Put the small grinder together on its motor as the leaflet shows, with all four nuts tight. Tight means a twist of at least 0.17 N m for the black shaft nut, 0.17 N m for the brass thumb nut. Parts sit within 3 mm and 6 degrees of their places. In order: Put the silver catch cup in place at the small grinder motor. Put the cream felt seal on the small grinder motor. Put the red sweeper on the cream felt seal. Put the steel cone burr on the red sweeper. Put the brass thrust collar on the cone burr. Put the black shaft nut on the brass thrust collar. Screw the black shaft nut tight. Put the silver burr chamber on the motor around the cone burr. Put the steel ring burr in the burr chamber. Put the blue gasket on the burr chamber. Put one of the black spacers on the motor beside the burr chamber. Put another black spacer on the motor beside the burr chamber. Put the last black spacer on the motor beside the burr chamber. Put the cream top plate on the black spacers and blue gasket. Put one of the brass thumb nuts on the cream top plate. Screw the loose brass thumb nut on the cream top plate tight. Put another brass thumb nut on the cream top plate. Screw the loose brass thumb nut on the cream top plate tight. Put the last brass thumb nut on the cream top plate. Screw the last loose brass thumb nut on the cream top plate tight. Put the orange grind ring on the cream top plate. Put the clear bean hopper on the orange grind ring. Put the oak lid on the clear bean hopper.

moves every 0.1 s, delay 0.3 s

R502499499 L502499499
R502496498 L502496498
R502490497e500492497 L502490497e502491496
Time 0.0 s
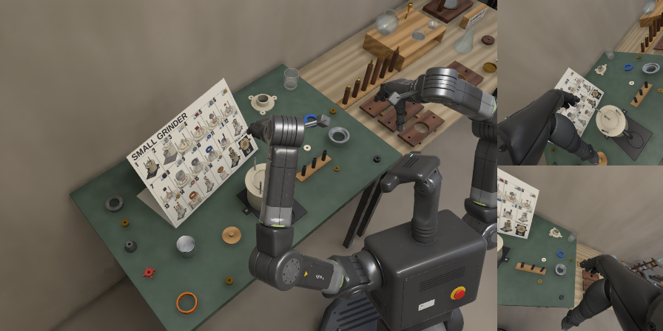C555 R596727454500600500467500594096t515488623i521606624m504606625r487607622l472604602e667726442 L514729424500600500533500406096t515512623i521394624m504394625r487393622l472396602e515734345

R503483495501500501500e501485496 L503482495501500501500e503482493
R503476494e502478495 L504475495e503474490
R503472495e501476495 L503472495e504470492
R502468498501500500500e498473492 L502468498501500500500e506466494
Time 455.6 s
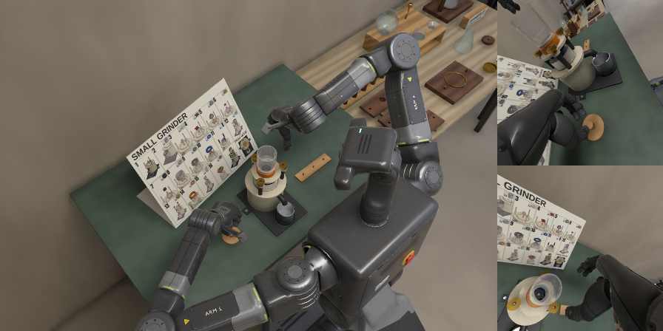C555 R523748451500600500460500592070t515504625i524589626m506589626r490540562l479539557e595693473 L485804403500600499457500410021t515470624i524434625m506434625r490460565l479461559e450749309

R540497539501484500500r500500502
R538497538500485500500
R533497533500487499500
R525498526500490499500
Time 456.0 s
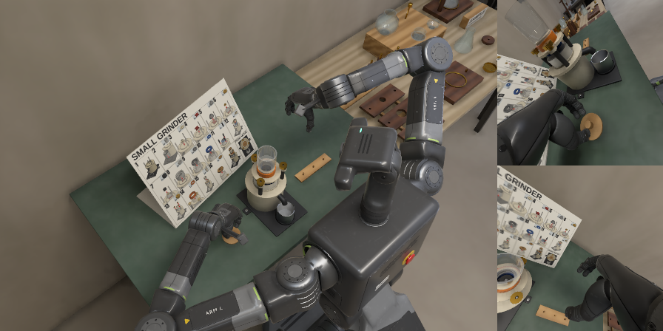C555 R537747465499600500444500583070t515504625i524589626m506589626r490540564l478539559e622703481 L484805403500600500457500410027t515474624i524433625m507432625r490460566l478461560e450750309

R515498515501494500500
hold
hold
hold
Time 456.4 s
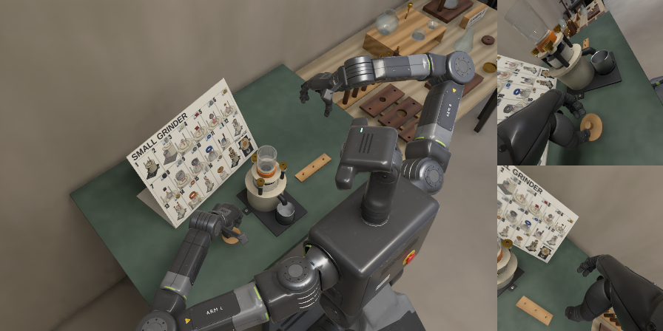C555 R550746478500600500430500572070t515504625i524589626m506589626r490540566l478539559e641715481 L485805403500600500457500410027t515474624i524433625m507432625r490460566l478461560e450750309

hold
hold
R499499499 L500500500
hold
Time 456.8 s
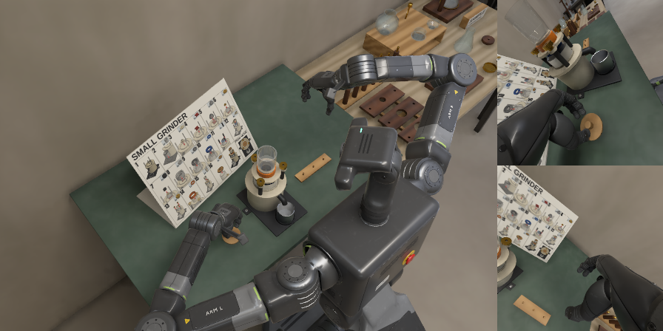C555 R551746479500600500429499570070t515504625i524589626m506589626r490540566l478539559e644717481 L485805403500600500457500410027t515474624i524433625m507432625r490460566l478461560e450750309

hold
hold
L500499500
hold
L500504500
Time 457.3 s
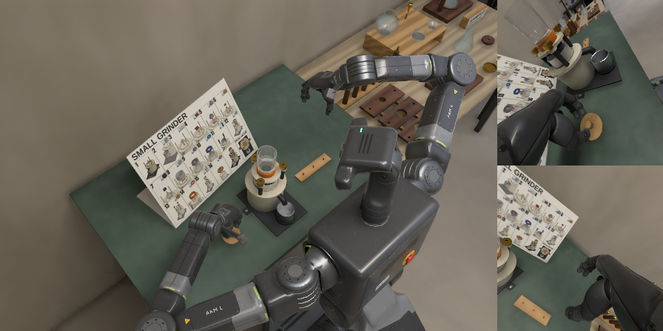C555 R551746479500600500429499570070t515504625i524589626m506589626r490540566l478539559e643717481 L484805403500600500457500410027t515474624i524433625m507432625r490460566l478461560e450750309

L501512500501501500500
L501517500
L501516500
L500510500
L500505500
hold
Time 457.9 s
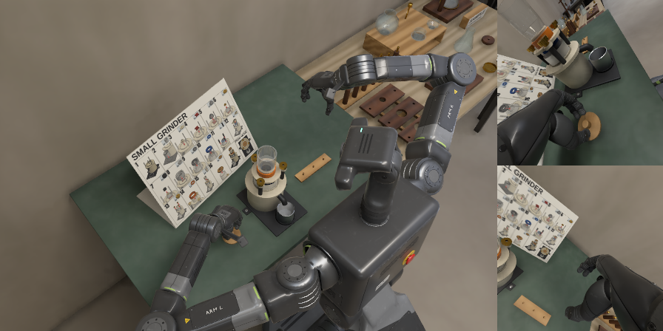C555 R551746479500600500429499570070t515504625i524589626m506589626r490540566l478539559e643717481 L485809403500600500456500410027t515474624i524433625m507432625r490460566l478461560e450751309

hold
hold
Lt500494500i500505500m500505500
hold
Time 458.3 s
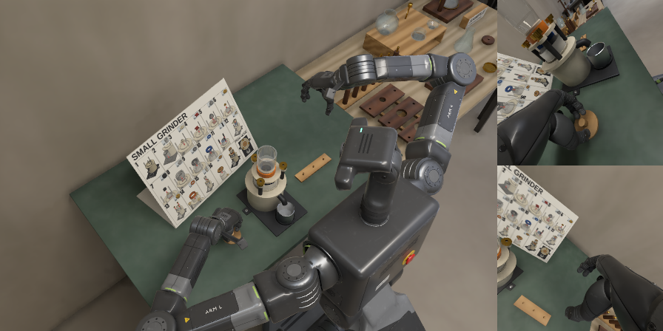C555 R551746479500600500429499570070t515504625i524589626m506589626r490540566l478539559e643717481 L484812403500600500456500410027t515474624i524433625m507432625r490460566l478461560e450752309

Li500505500m500505500
Lt500495500i500505500m500505500
Lt500496500i500505500m500505500
Lt500495500i500505500m500505500
Lt500499500i500505500m500505500
